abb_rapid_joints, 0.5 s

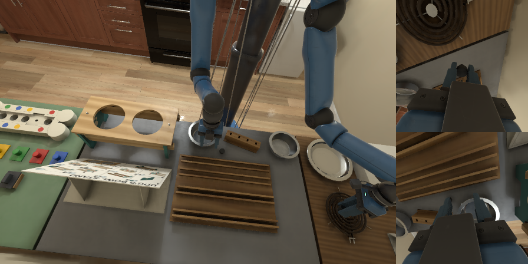R joints -32 15 107 2 -110 17, 470 34 134, 15 13 -98, 27 -96 -9, 52. L joints 49 35 77 17 -107 39, 497 595 153, 25 -13 -96, 96 -12 27, 26. Torso joints 745. Base. Camera 843 95 833, -49 -16 -86, -43 90 8
T_ROB_R: MoveAbsJ [-31.8,14.7,106.9,2.0,-110.0,17.5], vmax, fine, tool0;
T_ROB_R: g_MoveTo 51.9;
T_ROB_L: MoveAbsJ [48.5,34.8,77.4,16.8,-107.5,39.0], vmax, fine, tool0;
T_ROB_L: g_MoveTo 26.3;
Set_torso [744.6];
Set_base [0.0,0.0,0.0];

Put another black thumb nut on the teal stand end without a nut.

T_ROB_R: MoveAbsJ [-39.7,17.1,94.7,0.5,-107.9,5.5], vmax, fine, tool0;
T_ROB_L: g_MoveTo 0.1;
Set_base [0.1,-0.1,0.0];
